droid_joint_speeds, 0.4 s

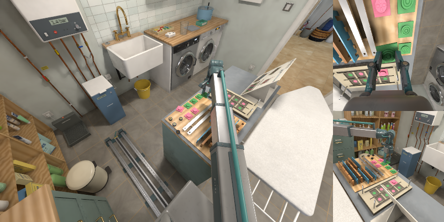R joints -39 96 165 193 0 -95 43, 685 514 971, 1 1 -100, 8 100 1, 32. Torso joints 630. Base. Camera 6 225 1613, 42 45 -79, 73 -68 0

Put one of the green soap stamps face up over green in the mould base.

[0.20, -0.02, 0.067, 0.065, 0.03, 0.10, -0.13, 1.00, 0.000, 0.000, 0.000, 0.000]
